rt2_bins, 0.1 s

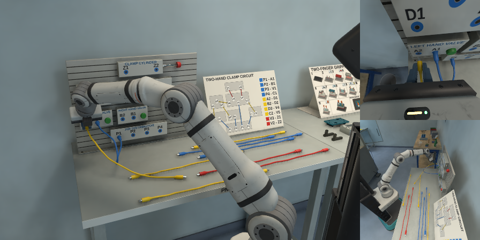R 768 -284 152, 38 -52 -77, -81 -59 0, 13. Base. Camera 149 679 606, 22 -90 -37, -97 -24 0

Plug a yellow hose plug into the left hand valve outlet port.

0 130 126 128 128 128 128 254 128 128 128
